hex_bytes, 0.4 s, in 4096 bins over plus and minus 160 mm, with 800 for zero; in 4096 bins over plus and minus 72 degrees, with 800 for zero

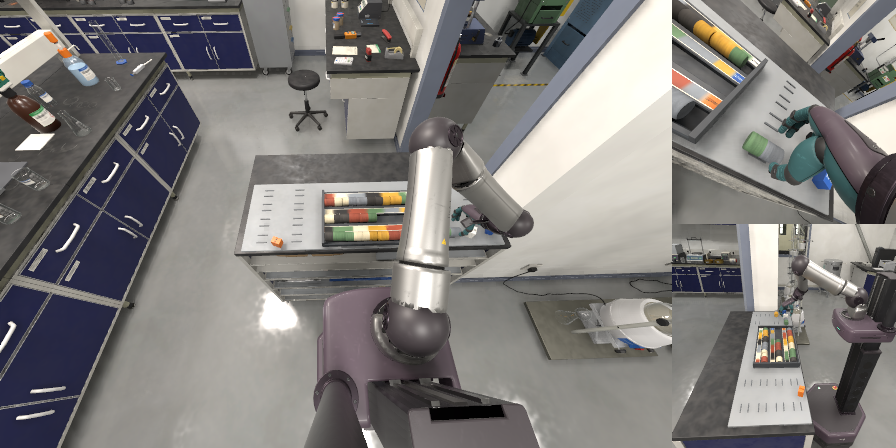R 456 719 418, -1 100 0, -3 0 100, 49, tips 15 15 124, 24 79 125, 7 79 125, -10 40 66, -21 39 60. Base. Camera 797, 0 86 51, 100 0 0

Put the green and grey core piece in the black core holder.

8778199097F37F180197F80286D7F48067BB7F47FF7BE7EF8007FF7F4800800800800800800
